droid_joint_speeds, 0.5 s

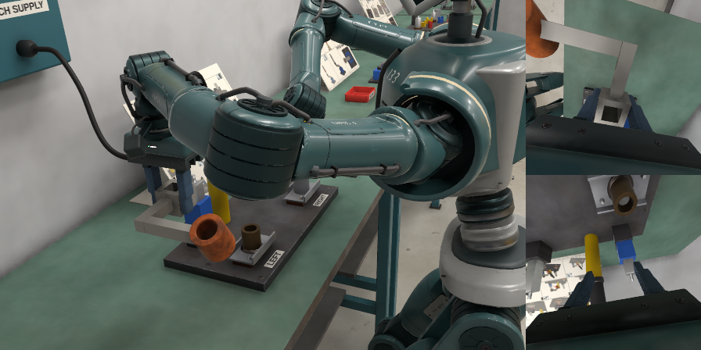R joints 111 -8 -104 106 -116 86 -64, 411 113 1037, 70 3 -72, -4 100 0, 69. L joints 131 65 -120 108 108 -92 -52, 411 329 1082, 0 0 -100, 100 -2 0, 45. Torso joints 409. Base. Camera -48 914 1460, 41 -81 -42, -91 -42 -7

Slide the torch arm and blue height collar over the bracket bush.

[-0.16, -0.26, -0.13, -0.53, -0.05, -0.09, -0.08, 0.37, 0.00, 0.00, 0.00, 0.00, 0.00, 0.00, 0.00, 0.68, 0.000, 0.000, 0.000, 0.000]
